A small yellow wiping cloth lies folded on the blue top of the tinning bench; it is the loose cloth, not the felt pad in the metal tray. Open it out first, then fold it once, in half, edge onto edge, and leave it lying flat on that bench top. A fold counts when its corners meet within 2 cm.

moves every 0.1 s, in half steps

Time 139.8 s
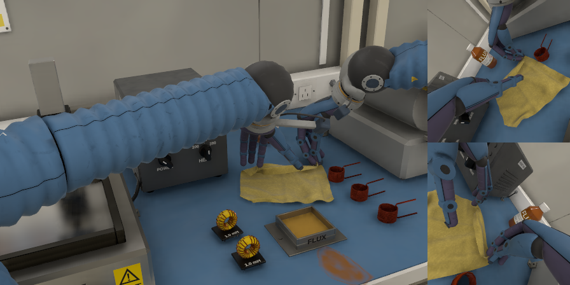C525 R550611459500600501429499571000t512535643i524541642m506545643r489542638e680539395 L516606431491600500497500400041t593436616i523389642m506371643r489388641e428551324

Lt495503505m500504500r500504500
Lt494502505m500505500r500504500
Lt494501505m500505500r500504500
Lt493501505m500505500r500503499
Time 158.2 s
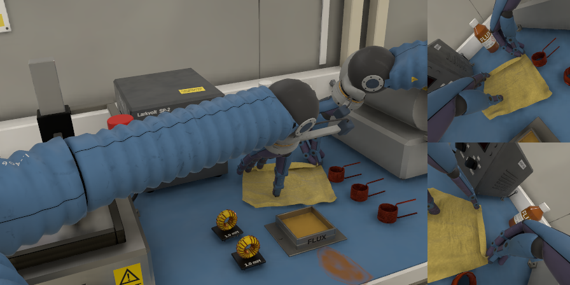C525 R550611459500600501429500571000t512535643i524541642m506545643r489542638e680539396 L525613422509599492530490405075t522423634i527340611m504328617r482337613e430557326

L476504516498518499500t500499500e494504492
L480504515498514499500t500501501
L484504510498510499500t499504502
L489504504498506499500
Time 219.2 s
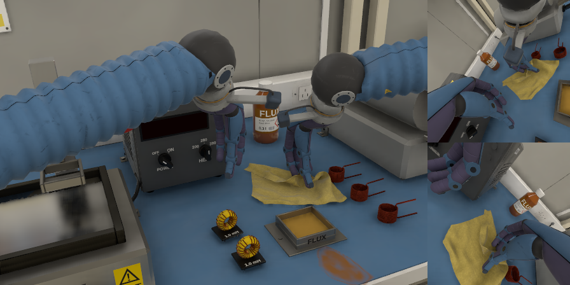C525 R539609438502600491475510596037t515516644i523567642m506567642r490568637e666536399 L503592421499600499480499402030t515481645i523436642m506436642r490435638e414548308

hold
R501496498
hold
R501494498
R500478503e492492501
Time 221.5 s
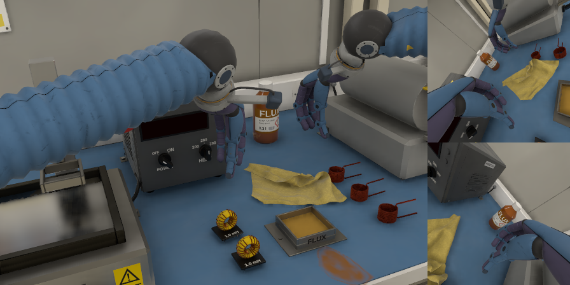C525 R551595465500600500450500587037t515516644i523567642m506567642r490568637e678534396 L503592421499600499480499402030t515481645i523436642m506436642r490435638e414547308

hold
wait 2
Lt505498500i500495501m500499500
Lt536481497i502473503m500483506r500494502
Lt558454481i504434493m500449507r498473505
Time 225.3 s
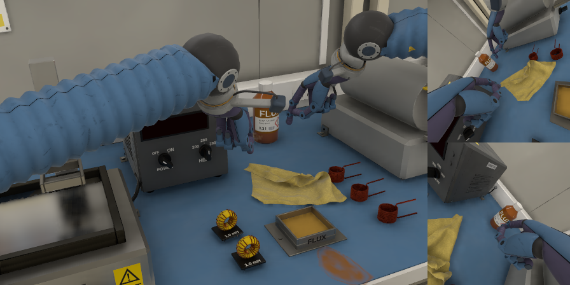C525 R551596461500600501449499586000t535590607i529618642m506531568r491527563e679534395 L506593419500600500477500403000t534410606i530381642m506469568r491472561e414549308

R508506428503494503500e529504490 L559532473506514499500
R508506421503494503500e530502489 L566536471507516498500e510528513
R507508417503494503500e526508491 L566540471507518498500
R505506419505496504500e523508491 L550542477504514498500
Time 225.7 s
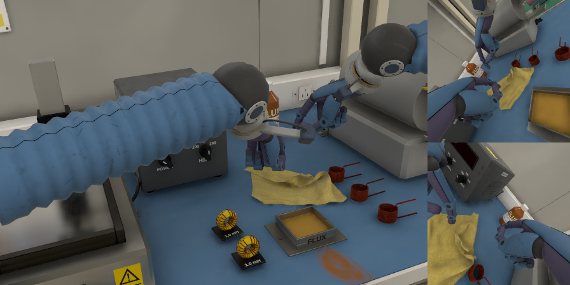C525 R552597446497600504446495584000t535590607i529618642m506531568r491529561e687534392 L519601414501600505466505406000t534410606i530381642m506469568r491472561e415554310

R505516419503496503500 L527560483501508498500
R504518430502496501500 L507552495
R502530442 L501542496
R501530459 L500526497
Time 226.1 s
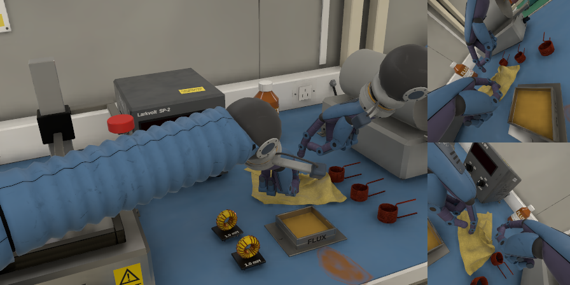C525 R553603431496600506444493583000t535590607i529618642m506531568r491529561e691537391 L523613412502600506463506407000t534410606i530381642m506469568r491472561e416561311

R501524474500500500500 L498518499
R502518486 L498510499
R502518488 Li499502501
R504518493 Li499504502
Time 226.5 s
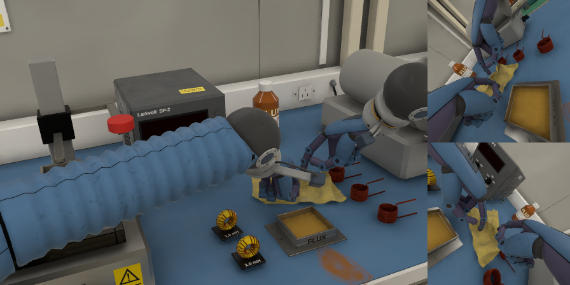C525 R554608427496600506444493583000t535590607i529618642m506531568r491529561e692540391 L523615413503600507463507407000t534410606i530379640m506469568r491472561e416563310

R502516494
R502514494 L500504497i499505502
R502514494 Li499506502
R502510494
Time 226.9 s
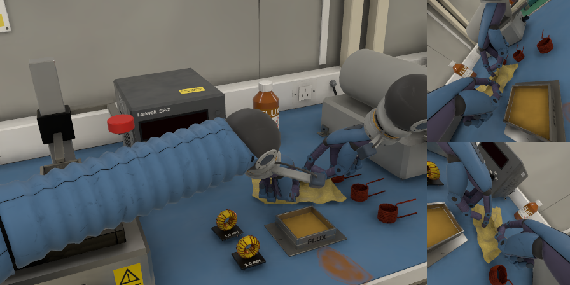C525 R554612426496600506444493583000t535590607i529618642m506531568r491529561e692542391 L523615413503600507463508408000t534410606i530379641m506469568r491472561e416563310

Li499507503
hold
Li499508503
Li499508503
R500498497 Li499509503
R501504496e496496502
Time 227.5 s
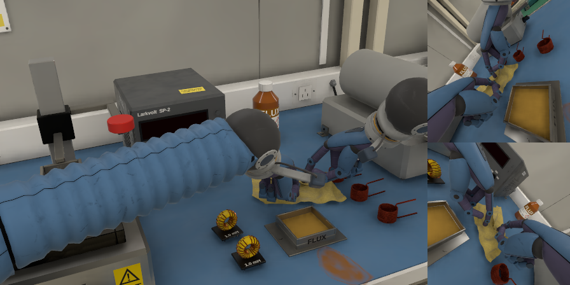C525 R555613426496600506444493583000t535590607i529618642m506531568r491529561e692543390 L524615413503600508463508408000t534410606i530380641m506469568r491472561e416563310

R501506498e496502502 Li499509503
R502502504501502498500e495504503 Li499509503
R504500508501504498500 Li499509503
R505498509503504497500 Li499510503
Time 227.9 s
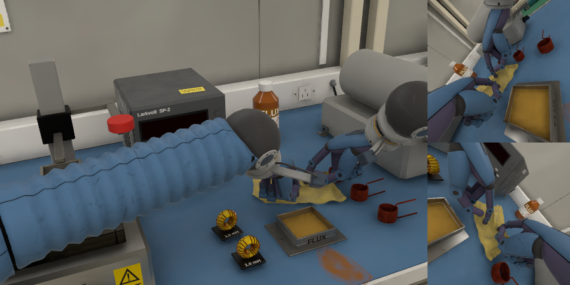C525 R555614426496600506445493583000t535590607i530619641m506531568r491529561e692542391 L524615413503600508463508408000t534410606i530380641m506469568r491472561e416563310

R507498511503504497500
R508498512500504497500 Li499510504
R507498514500504497500i500499501
R505498512501504496500i499498501
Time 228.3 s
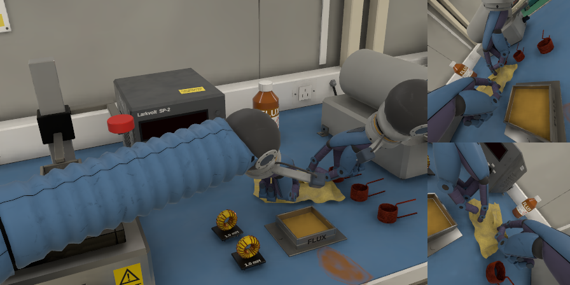C525 R557614429498600507447493585000t535590607i530619642m506531568r491529561e692542390 L523615413503600508463508408000t534410606i530381642m506469568r491472561e416563310

R504498508 Li499510503
R503498503501502498500 Li499509503
Li499510503
hold
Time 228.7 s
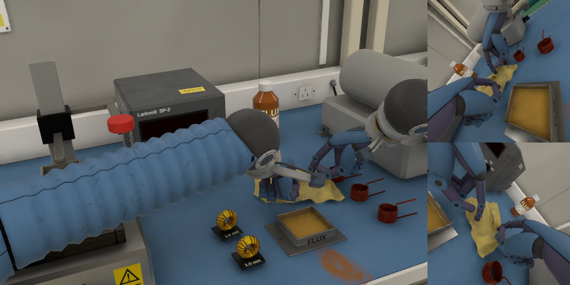C525 R558614431499600509448492585000t535590607i530619642m506531568r491529561e692542390 L524615413503600508463509408000t534410606i530381642m506469568r491472561e416563310

Ri499498501
R499498502498502499500 Li499510503
R502498507500504497500
R507500511501504496500i498498500
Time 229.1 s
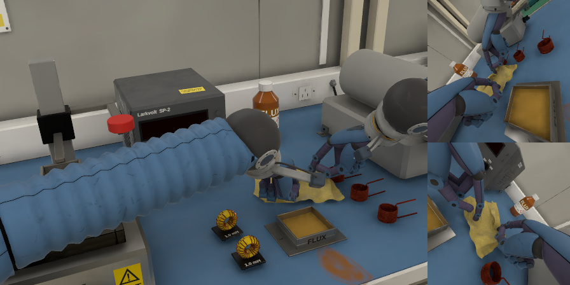C525 R558614432500600509449492586000t535590607i530618642m506531568r491529561e692542391 L524615413503600508463509408000t534410606i530381642m506469568r491472561e416563310

R507500514501504496500
R508500515501506496500
R508500515501506496500 Li499511503
R508500515500506497500
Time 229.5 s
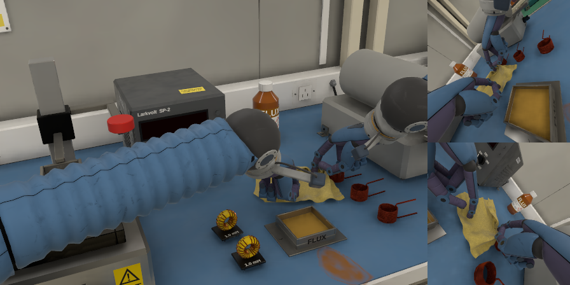C525 R560614435502599510452492587000t535590607i529618642m506531568r491529561e692542391 L524615413503600508463509408000t534410606i530381642m506469568r491472561e416563310

R508498515500506497500
R507498514501506496500i500499501
R507498514501504496500
R507498514501504496500
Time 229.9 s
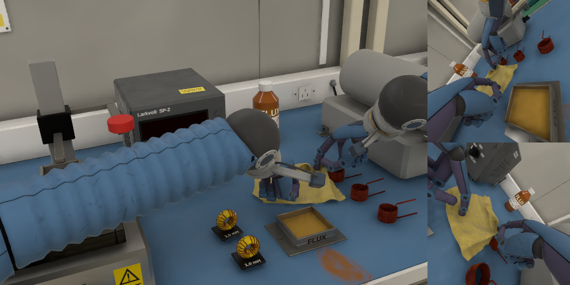C525 R562614439504599511455492589000t535590607i529618642m506531568r491529561e691542391 L524615413503600508463509408000t534410606i530383642m506469568r491472561e416563310

R508500515501506496500 Li499509503
R506500515501506496500
R507500514501504496500i500498501
R505500509500504497500 Li499508503
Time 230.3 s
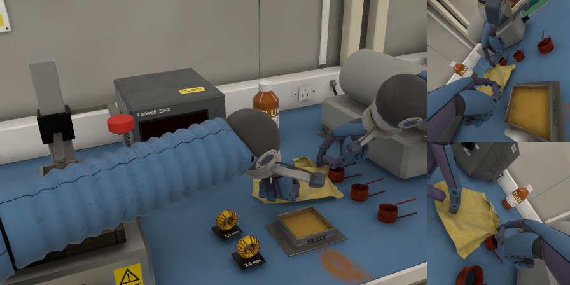C525 R563614442507599512458492590000t535590607i529619642m506531568r491529561e690541391 L523615413503600508463509408000t534410606i530383642m506469568r491472561e416563310

R503500505
Ri500498501
hold
hold
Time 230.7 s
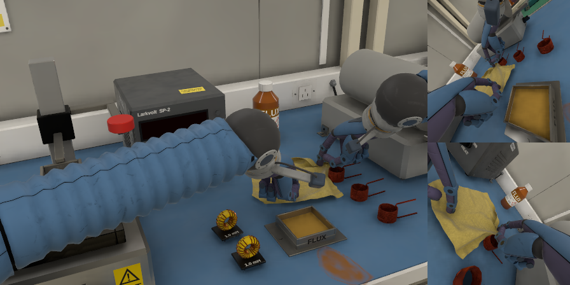C525 R564614442507599512459492591000t535590607i530619642m506531568r491529561e690541391 L523615413503600508463509408000t534410606i530383642m506469568r491472561e416563310

hold
hold
Ri500498500 Li499507503
hold
R500500503498502496500
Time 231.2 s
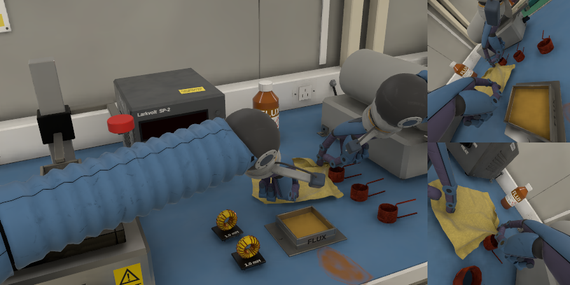C525 R564614442507599512459492591000t535590607i530619641m506531568r491529561e690541391 L523615413503600508463509408000t534410606i529383643m506469568r491472561e416563310

R501500508i500497501
R501500511500504497500 Li499506502
R501500511501506496500 Li499505501
R501500511
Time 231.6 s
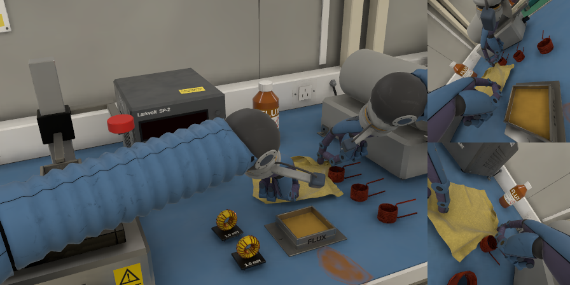C525 R564614445509599512461492592000t535590607i530617642m506531568r491529561e689541392 L523615413503600508463509408000t534410606i529382642m506469568r491472561e416563310

R503500513499504494500i499499501
R503500513499506494500e484496507 Li499506502
R503500513500506497500e485494506
R503500513500506497500
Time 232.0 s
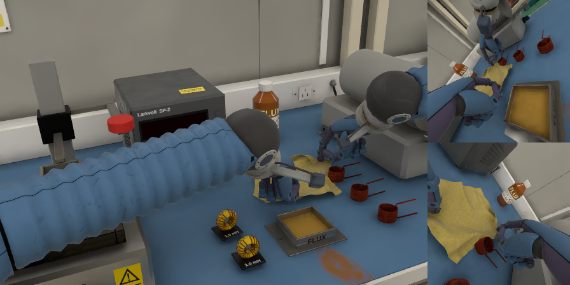C525 R565614448512598513464492593000t535590607i530617642m506531568r491529561e687540393 L523615413503600508463508408000t534410606i530382642m506469568r491472561e416563310

R503500513499506494500i498500500
R501500508
hold
hold
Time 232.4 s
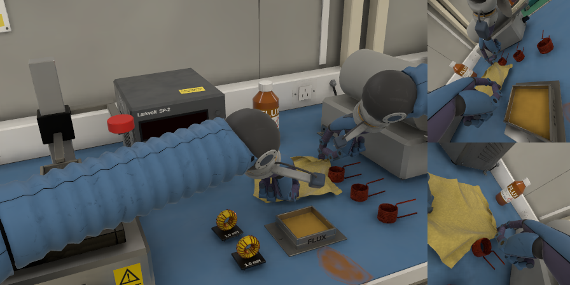C525 R565614449514598513465492593000t535590607i530618642m506531568r491529561e686539393 L523615413503600508463508408000t534410606i529382642m506469568r491472561e416563310

R497484503497500500500
R493466505499498502500i499500500
R483456504497494503500
R476458498496492507500i501501500
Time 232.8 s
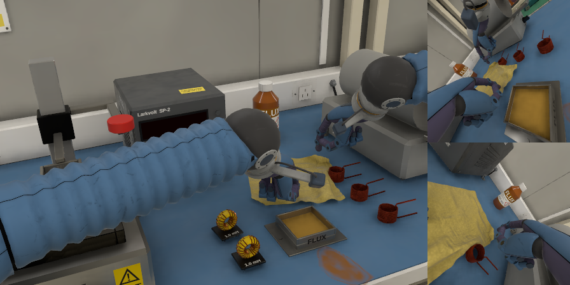C525 R562608450511599512463493592000t535590607i529618642m506531568r491529561e685538393 L523615413503600508463508408000t534410606i529382642m506469568r491472561e416563310

R474464497496492507500
R478470498498494506500
R487480497499496504500
Li500505502
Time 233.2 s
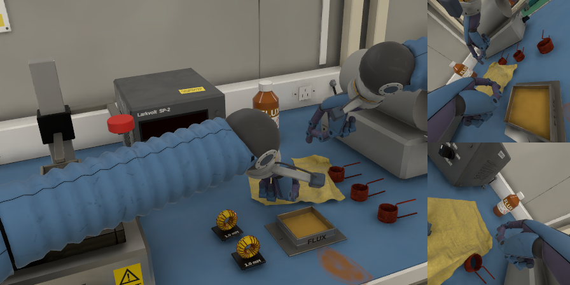C525 R559603450507599511459493591000t535590607i530619642m506531568r491529561e685536393 L523615413503600508463508408000t534410606i529382642m506469568r491472561e416563310

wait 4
R500498500
hold
hold
Li499505502
hold
R501498498
R513506497500504497500
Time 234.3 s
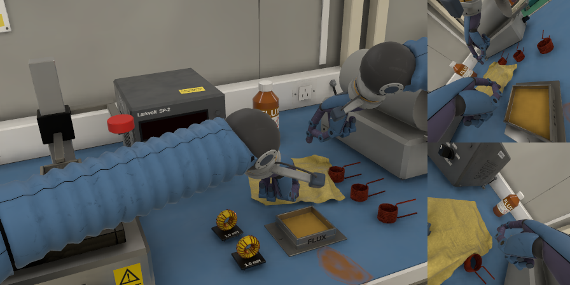C525 R559603450506599511459493591000t535590607i530619642m506531568r491529561e685536393 L523615413503600508463508408000t534410606i530382642m506469568r491472561e416563310

R525516495501508496500
R531520494501510496500
R531520494501508496500
R518516494
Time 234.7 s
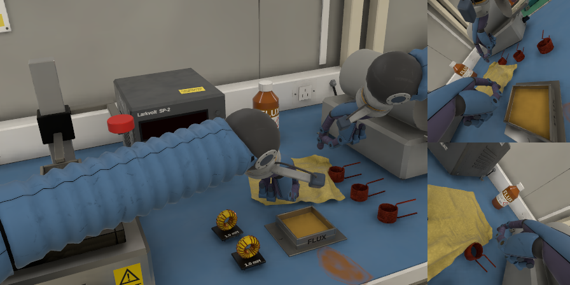C525 R565608449510599511465493593000t535590607i530619642m506531568r491529561e688538392 L523615413503600508463508408000t534410606i530382642m506469568r491472561e416563310

R506516492501502498500
R499514492
R496510492
R494506492
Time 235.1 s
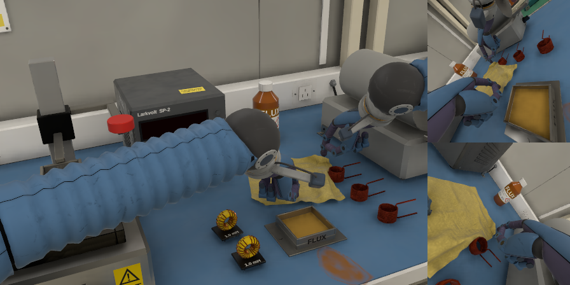C525 R566611448511599511465493594000t535590607i530619642m506531568r491529561e688540392 L523615413503600508463508408000t534410606i530382642m506469568r491472561e416563310

R494506492
R495506493
R496504492
R496504492
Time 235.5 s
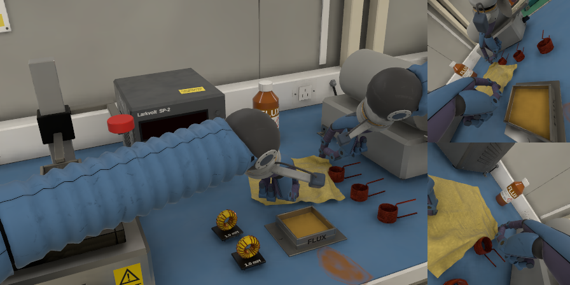C525 R565613447511599511465493594000t535590607i530619642m506531568r491529561e687540393 L523615413503600508463508408000t534410606i530382642m506469568r491472561e416563310

R497506495
hold
hold
hold
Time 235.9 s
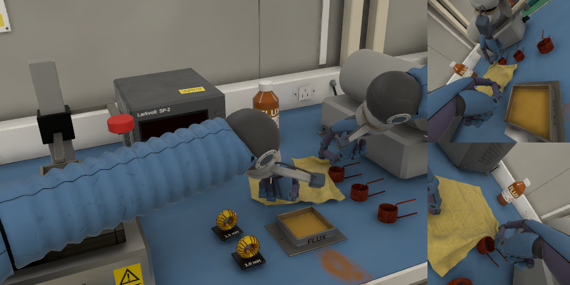C525 R564614447511599511465493594000t535590607i529619642m506531568r491529561e687541393 L523615413503600508463508408000t534410606i530382642m506469568r491472561e416563310

R502480501i500500499e500488500
R504462501
R503450490500498500500
R498450475499494502500
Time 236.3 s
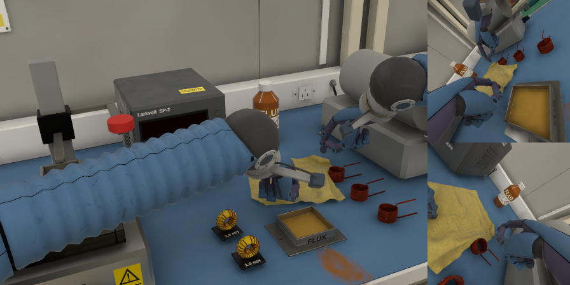C525 R565608446510599511465493593000t535590607i529619641m506531568r491529561e688538392 L523615413503600508463509408000t534410606i530382642m506469568r491472561e416563310

R498464459498488506500i500500501
R498478446496484507500
R501486452496484507500
R499490463496486507500
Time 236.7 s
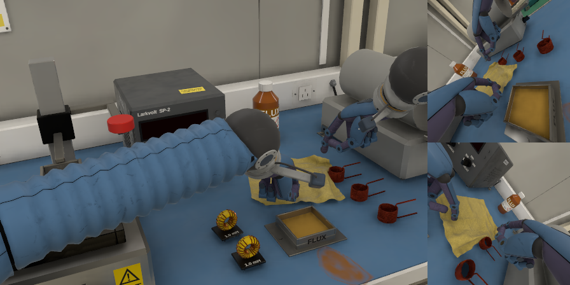C525 R564603436504599510455493589000t535590607i529619642m506531568r491529561e694537389 L523615413503600508463508408000t534410606i529382642m506469568r491472561e416563310

R499494479 Le506496508
R499496492
R498496496 L497506497
hold
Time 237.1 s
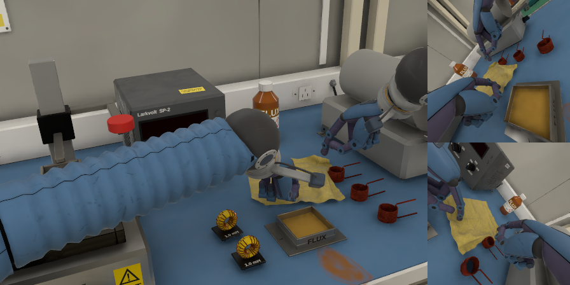C525 R564603434502600510453493588000t535590607i529619642m506531568r491529561e696537388 L523615413503600508463508408000t534410606i530382642m506469568r491472561e416563310

R499498502 Li499505501
R500504518500506497500
R500510534501514496500
R500514544503516497500
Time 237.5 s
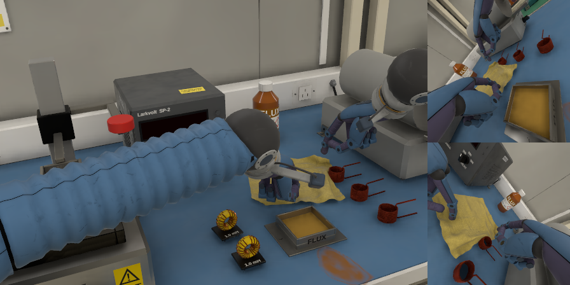C525 R565605439505599509459493591000t535590607i529619642m506531568r491529561e694537389 L523615413503600508463508408000t534410606i530381641m506469568r491472561e416563310

R500516544503516497500 Li499506503
R500518531503512497500e474502512
R500518516503506497500e482504509
R499514504501502498500 L500506497
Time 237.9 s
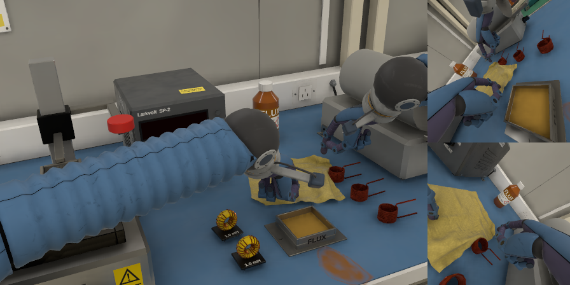C525 R565609445507599510465493594000t535590607i529619642m506531568r491529561e690538391 L523615413503600508463508408000t534410606i530381642m506469568r491472561e416562310

R497512497
R495508496
R497504495
R495500493
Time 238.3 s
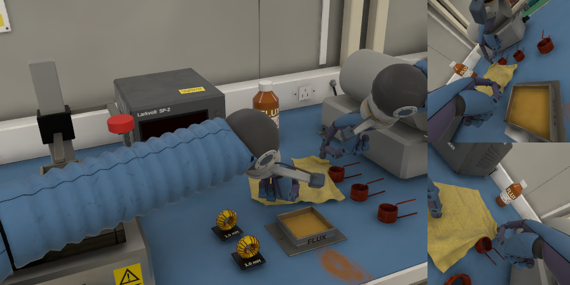C525 R565611445507599510465493594000t535590607i529619642m506531568r491529561e689539392 L523615413503600508463509408000t534410606i530382642m506469568r491472561e416563310

R494500492
R492500491
R495500491
hold
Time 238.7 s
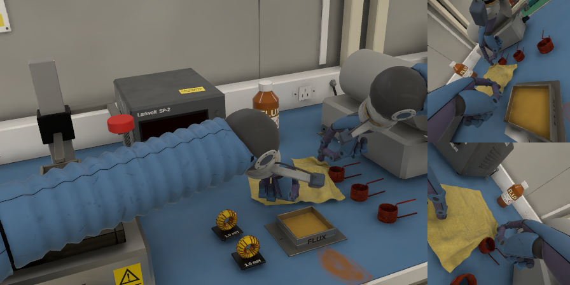C525 R563612443507599510465493594000t535590607i529619642m506531568r491529561e688540392 L523615413503600508463509408000t534410606i530382642m506469568r491472561e416563310

hold
Li499505501
hold
R500496500
R502492504 Li499506502
R505486507
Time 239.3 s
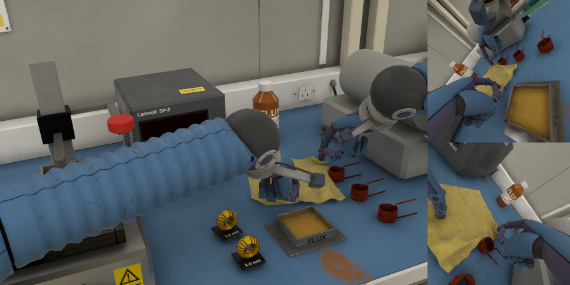C525 R564611444507599510465493594000t535590607i529619642m506531568r491529561e689540392 L523615413503600508463508408000t534410606i530382641m506469568r491472561e416563310

R504482501
R501480493 Li499507503
R496484483
R492488478
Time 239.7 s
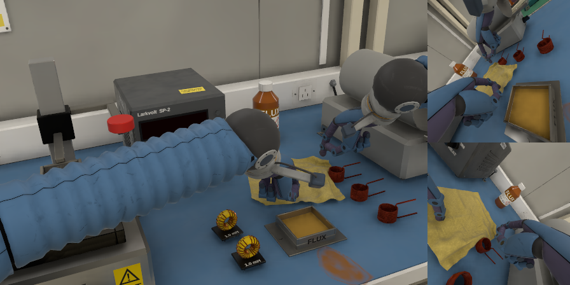C525 R564608443507599510465493593000t535590607i529619642m506531568r491529561e689538391 L523615413503600508463508408000t534410606i530382642m506469568r491472561e416563310

R492492478 Li499506502
R492492478
R494492476
R495492478
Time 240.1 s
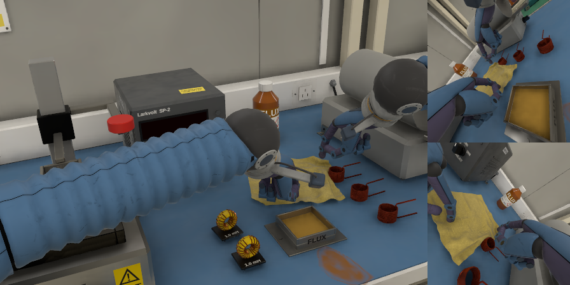C525 R563607438507599510465493593000t535590607i529619642m506531568r491529561e689538392 L523615413503600508463508408000t534410606i530382642m506469568r491472561e416563310

R496494486
hold
hold
hold
L490504494i499506503
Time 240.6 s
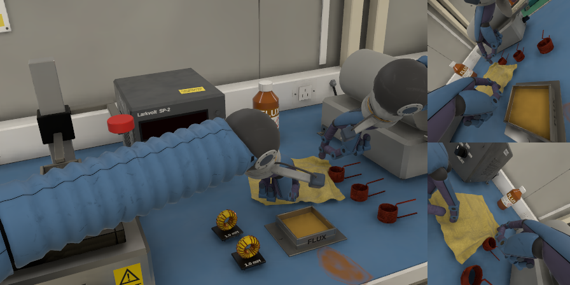C525 R562607437507599510465493594000t535590607i529619642m506531568r491529561e689538392 L523615413503600508463508408000t534410606i530382642m506469568r491472561e416563310

L481504492
L475502492i498507503
R500492497 L474502491i498507503
R498476496500502500500 L476500491i498506502
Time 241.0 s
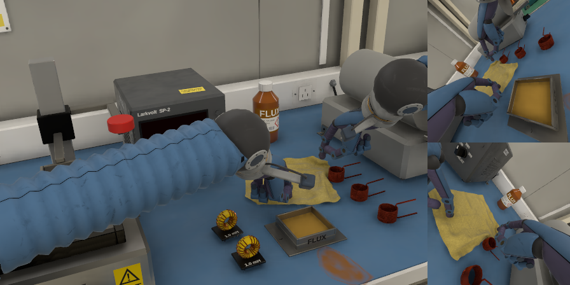C525 R562607437507599510465493594000t535590607i529619642m506531568r491529561e689538392 L519615412503600507463508408000t534410606i530380642m506469568r491472561e413562307

R494462495499502504500 L480494493
R483462489495504512500e496490502 L486482498e499484502
R473472483490508518500 L491470505i499506502e504478508
R467486477489510522500 L491456524496496499500i500500499e512476520
